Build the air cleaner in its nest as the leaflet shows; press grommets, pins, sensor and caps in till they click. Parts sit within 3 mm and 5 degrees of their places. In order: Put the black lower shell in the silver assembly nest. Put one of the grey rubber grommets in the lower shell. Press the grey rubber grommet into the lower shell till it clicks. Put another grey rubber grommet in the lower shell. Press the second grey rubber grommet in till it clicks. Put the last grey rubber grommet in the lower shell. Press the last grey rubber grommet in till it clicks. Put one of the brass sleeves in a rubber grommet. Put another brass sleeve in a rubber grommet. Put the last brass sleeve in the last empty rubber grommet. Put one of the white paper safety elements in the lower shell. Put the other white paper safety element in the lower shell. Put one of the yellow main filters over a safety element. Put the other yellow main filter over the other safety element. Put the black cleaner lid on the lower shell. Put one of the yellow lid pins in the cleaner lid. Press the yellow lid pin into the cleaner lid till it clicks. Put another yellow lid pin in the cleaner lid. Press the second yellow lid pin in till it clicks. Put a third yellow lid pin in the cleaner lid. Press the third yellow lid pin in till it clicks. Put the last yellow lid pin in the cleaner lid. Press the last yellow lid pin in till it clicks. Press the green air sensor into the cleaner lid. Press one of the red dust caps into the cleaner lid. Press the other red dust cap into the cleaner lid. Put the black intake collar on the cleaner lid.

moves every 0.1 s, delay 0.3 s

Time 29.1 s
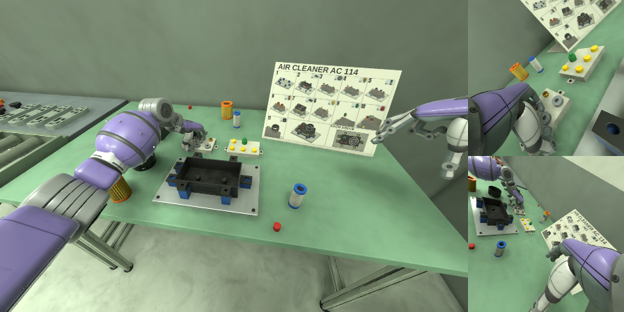C542 R590555310500600500457500590096t515488623i523606624m506606625r490541566e628530224 L466602376501600501444502417016t517475606i517431607m506457575r490460566e430565287 E500541

Lt500498500i500504500
Lt500497500i500504500
Lt500500499i500501500
L500501500t500498499i500503499m500500498r500500498
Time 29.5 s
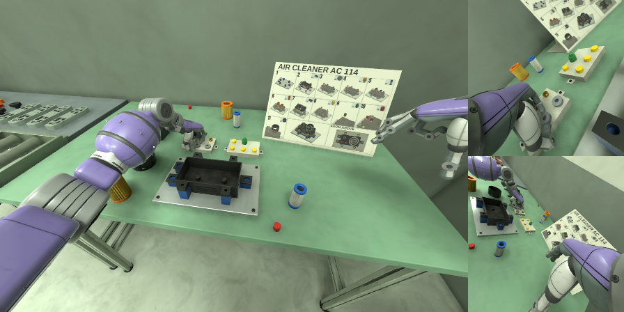C542 R590555310500600500457500590096t515488623i523606624m506606625r490541566e628530224 L466602376501600501444502417011t517472606i518435607m506457575r490460566e430565287 E500541

Lt501496498i501504498m500500497r500500497
L500496500m500500497
L500487500t500495499i501506498m500500497r500500497
L499478497m500500497r500500497
